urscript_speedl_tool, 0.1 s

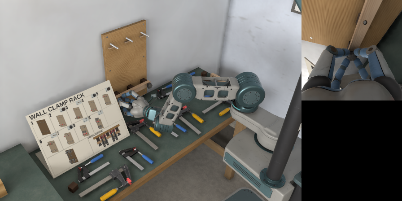R -139 998 1293, -76 9 65, -23 89 -40, 24, tips 0 -21 157, 22 0 157, 0 22 158, -22 0 156. Base. Camera 1119, 0 61 79, 100 0 0

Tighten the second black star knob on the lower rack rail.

speedl(in_tool([0.000, 0.000, 0.000, 0.04, -0.02, 1.74]), a=5)
rq_move(240)
set_thumb([0.000, 0.000, 0.000])
set_index([0.000, 0.000, 0.000])
set_middle([0.000, 0.000, 0.000])
set_ring([0.000, 0.000, 0.000])
set_base([0.000, 0.000, 0.00])
